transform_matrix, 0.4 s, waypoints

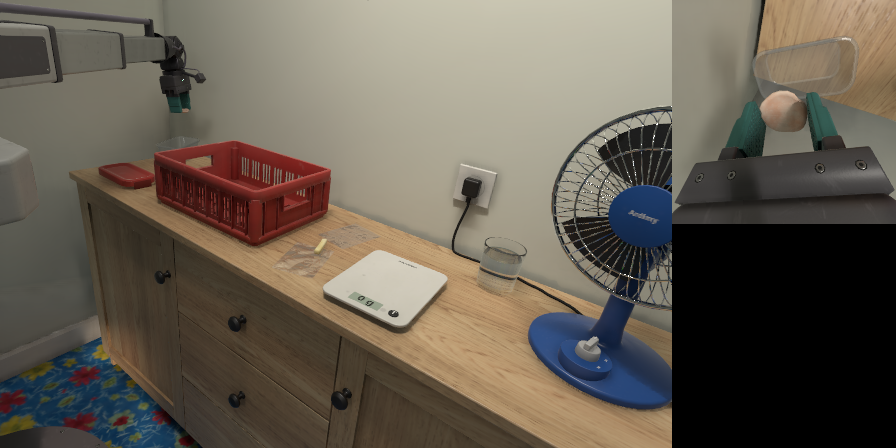R 812 414 171, 10 -9 -99, -92 -38 -5, 47. Base. Camera -119 -761 427, 79 45 -40, 53 -84 10
matrix: 0.371 -0.924 0.097 0.812 -0.921 -0.379 -0.093 0.414 0.123 -0.054 -0.991 0.171; gripper: 0.047
base: 0.000 0.000 0.000

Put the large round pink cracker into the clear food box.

matrix: 0.371 -0.924 0.096 0.812 -0.920 -0.380 -0.093 0.413 0.123 -0.054 -0.991 0.076; gripper: 0.043
